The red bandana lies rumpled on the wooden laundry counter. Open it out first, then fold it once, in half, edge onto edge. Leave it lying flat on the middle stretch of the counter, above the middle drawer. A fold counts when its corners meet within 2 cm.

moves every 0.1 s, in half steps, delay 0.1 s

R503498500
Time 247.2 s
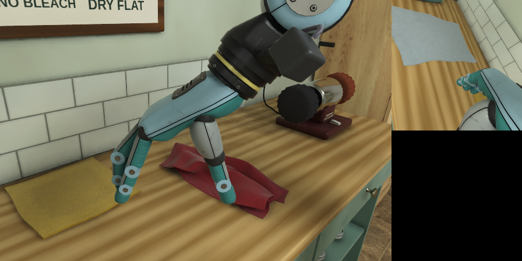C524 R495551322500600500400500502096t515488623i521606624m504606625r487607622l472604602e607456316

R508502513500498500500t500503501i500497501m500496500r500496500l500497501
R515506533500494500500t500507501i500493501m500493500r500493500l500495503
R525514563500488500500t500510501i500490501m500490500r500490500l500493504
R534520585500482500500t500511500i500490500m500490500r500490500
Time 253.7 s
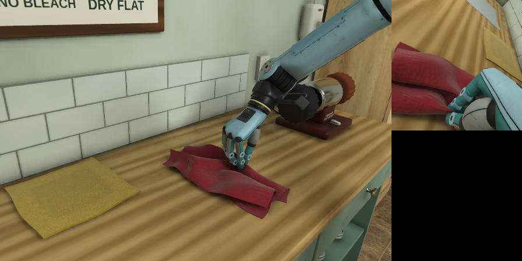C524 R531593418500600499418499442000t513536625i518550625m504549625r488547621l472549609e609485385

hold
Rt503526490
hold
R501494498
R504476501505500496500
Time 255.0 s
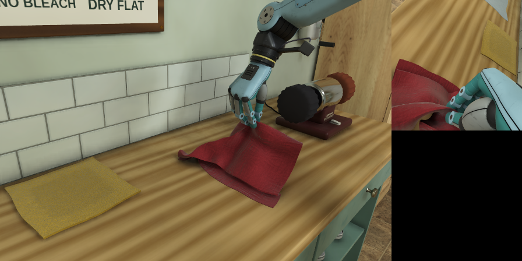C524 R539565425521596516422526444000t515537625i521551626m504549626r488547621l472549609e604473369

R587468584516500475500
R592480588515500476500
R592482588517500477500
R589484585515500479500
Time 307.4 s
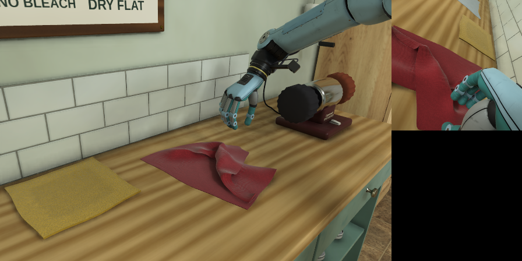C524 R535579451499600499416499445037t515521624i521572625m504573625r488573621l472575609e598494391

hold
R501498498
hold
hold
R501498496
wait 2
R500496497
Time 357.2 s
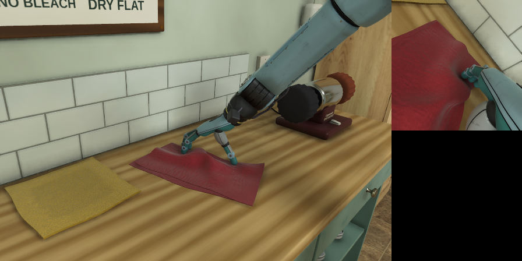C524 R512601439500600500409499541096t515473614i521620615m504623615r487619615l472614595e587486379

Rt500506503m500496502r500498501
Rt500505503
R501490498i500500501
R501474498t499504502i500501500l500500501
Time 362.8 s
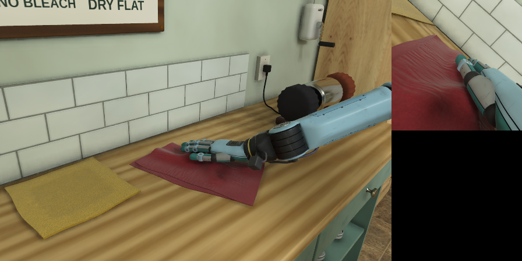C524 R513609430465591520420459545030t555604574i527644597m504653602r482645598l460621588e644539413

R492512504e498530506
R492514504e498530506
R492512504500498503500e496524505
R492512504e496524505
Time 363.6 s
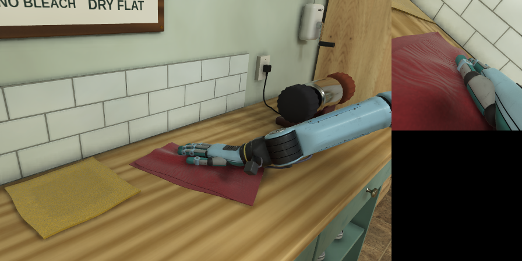C524 R511613431463591520421457544030t555604574i527644597m504653602r482645597l460621587e643547415

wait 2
R494498501r501499501
R488500503
R481500506
R481500506l500503497
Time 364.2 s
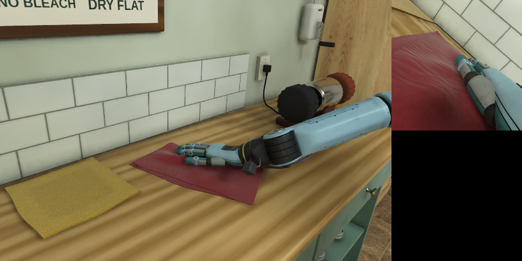C524 R509613432463591520421458544030t555604574i527644597m504653602r483644598l460621587e643547415

R482498507
R482498507
hold
Rr499501500l500499500
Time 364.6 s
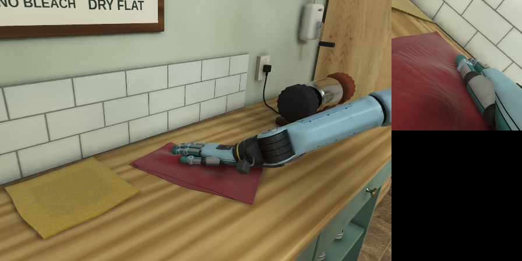C524 R506614433463591520421458544030t555604574i527644597m504653602r483644598l460624584e639547416

hold
Rl500499501
Rr500500499
R500498500r500501498
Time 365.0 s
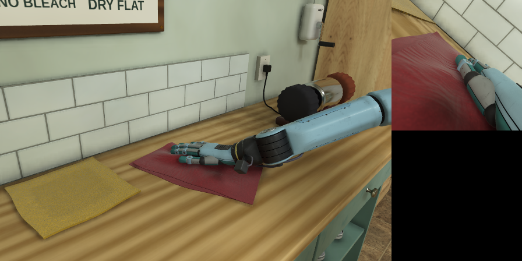C524 R506614433463591520421458544030t555604574i527644597m504653602r482646597l460623585e638546416

R496498502501502498500
R490498503r500501498
R488496503r500501497
R488496503r500502496
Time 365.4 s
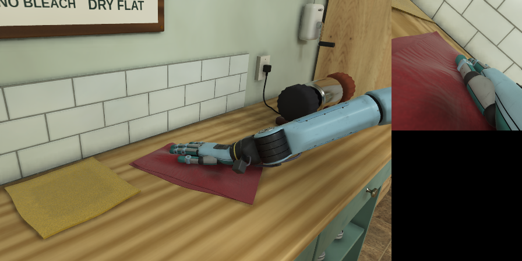C524 R505614434463591521421458545030t555604574i527644597m504653602r482643600l460623585e637546416

R488496503r500503495
R488494503r500503496
R490476503r500502497e491482498
R496454502500500497500e490454493
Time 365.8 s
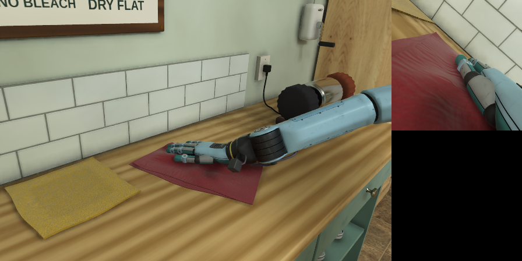C524 R502613435464591521421458545030t555604574i527644597m504653602r483643600l460623585e634545416

R505428496498500493500e491408481
R513414492494500488500e485368467
R521404488492500484500r500503497e481338449
R526404485490500483500e474324431
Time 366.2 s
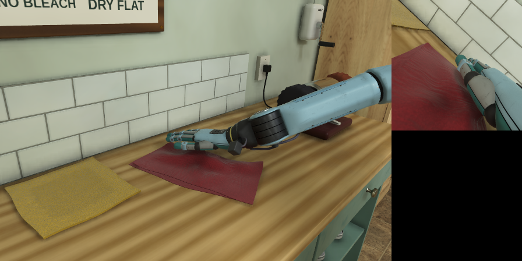C524 R503602435468593519419463545030t555604574i527644597m504653602r483643601l460623585e633533414

R529406484490500480500r500503496e467320413
R529410484489500482500e456324398
R524422488492500484500r500500499
R520436490494502488500r500499501
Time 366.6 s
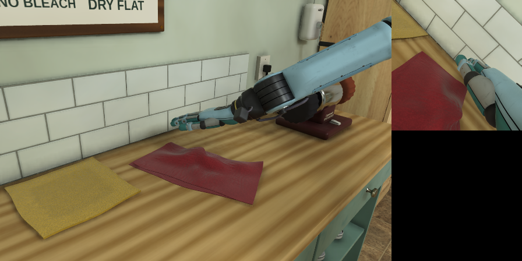C524 R508587432478597513415475547030t555604574i527644597m504653602r483646597l460623585e628503400

R510460493
hold
hold
hold
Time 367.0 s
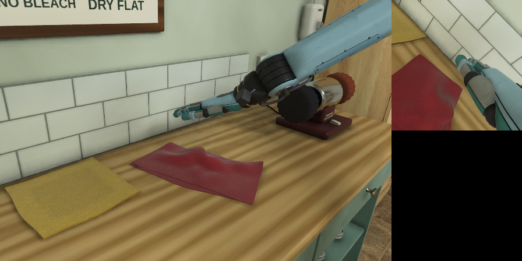C524 R510581431482598511415479548030t555604574i527644597m504653602r483645598l460623585e622487388

R502498497
hold
Re486486485
Re473476475
Re467470468
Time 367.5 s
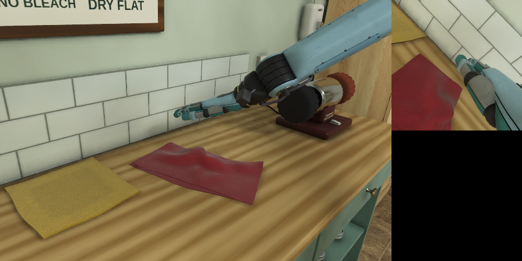C524 R510581431482598511415479548030t555604574i527644597m504653602r483645598l460623585e620485386

R502494497e468472469
R511482488498500499500e470460450
R525466476497498498500
R540444460496498495500
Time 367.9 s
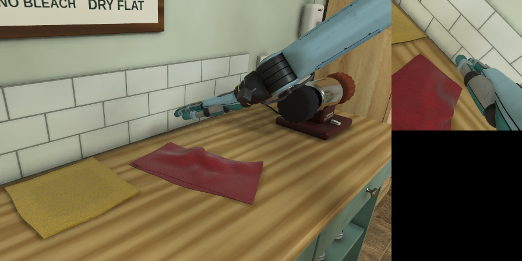C524 R511580430483598511415480548030t555604574i527644597m504653602r483645598l460623585e616481381

R554428448496500492500
R561412441496500492500
R566406437494500491500
R568410438493500492500
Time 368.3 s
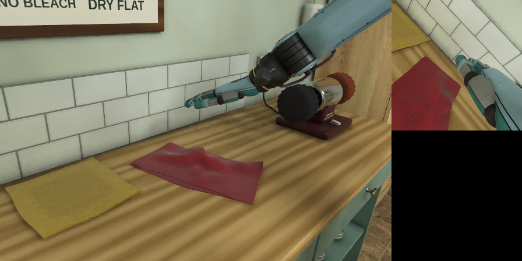C524 R521566421487599508414485548030t555604574i527644597m504653602r483645598l460623585e607463350

R564418440494500491500
R555432449493500492500
R541448461495500494500
R525468476
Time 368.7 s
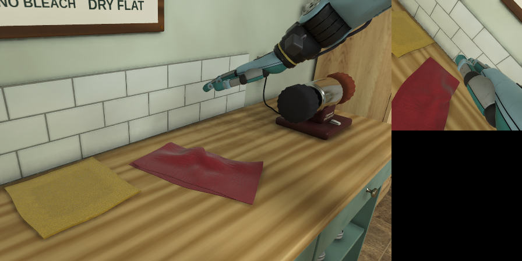C524 R530554412491599505413489548030t555604574i527644597m504653602r483645598l460623585e609458335

hold
hold
hold
hold
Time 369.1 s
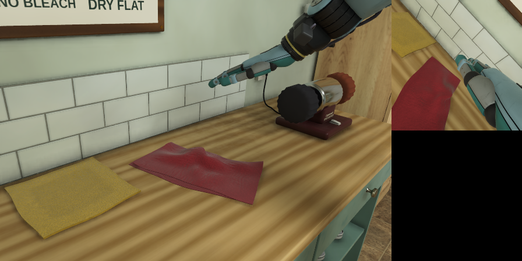C524 R532552410492600504413491549030t555604574i527644597m504653602r483645598l460623585e611457330

Rt509494503i499496505m500498502
Rt522471518i497488512m500489510r501495505l500499501
Rt516442536i496474521m500473518r502487513l503497504
Rt484418544i496473519m499464519r504474519l507490511
Rt443417532i497476514m499472512r503475516l509488512
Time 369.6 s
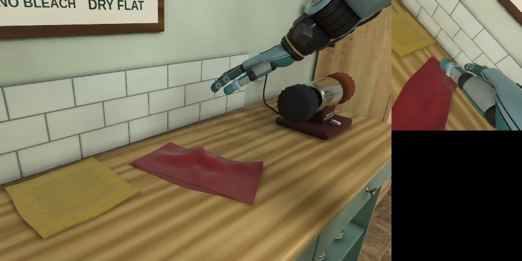C524 R532552410492600504413491549051t576563601i523625614m504633617r484636607l462621588e611457330

Rt444441514m500483506r502481509l508487511
Rt465471500i499493503m500490501r501488505
Rt488487497m500494500r501492502l502495504
Rt496494498m500497500
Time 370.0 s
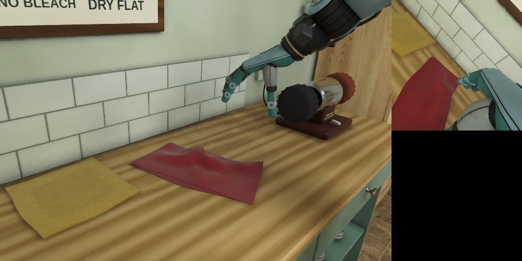C524 R532552410492600504413491549096t518492624i521606624m504608625r487610621l471606601e611457330

hold
hold
hold
hold
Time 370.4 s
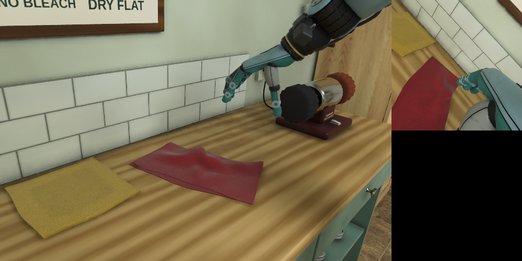C524 R532552410492600504413491549096t515488623i521606624m504607625r488607621l472605602e611457330

hold
hold
hold
hold
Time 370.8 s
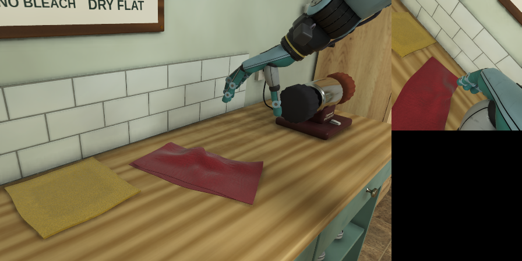C524 R532552410492600504413491549096t515488623i521606624m504607625r488607621l472605602e611457330

done
